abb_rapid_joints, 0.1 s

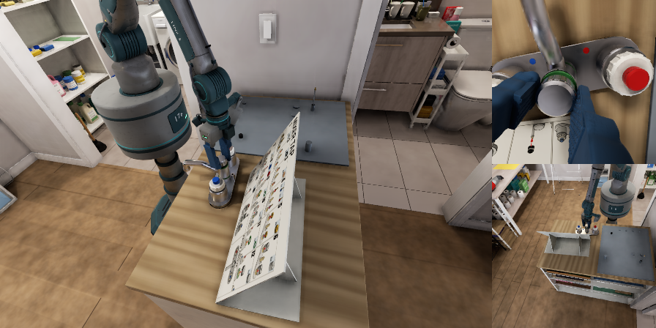R joints 30 39 115 0 26 -7, 450 -244 99, -1 0 -100, 39 92 0, 35. Torso joints 305. Base. Camera 694 -761 615, -23 68 -70, 97 25 -8
MoveAbsJ [29.9,39.2,115.4,-0.4,25.6,-7.0], vmax, fine, tool0;
g_MoveTo 35.2;
Set_torso [305.0];
Set_base [0.0,0.0,0.0];

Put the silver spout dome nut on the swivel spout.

MoveAbsJ [29.8,39.4,114.9,-0.1,25.8,2.5], vmax, fine, tool0;
g_MoveTo 27.5;
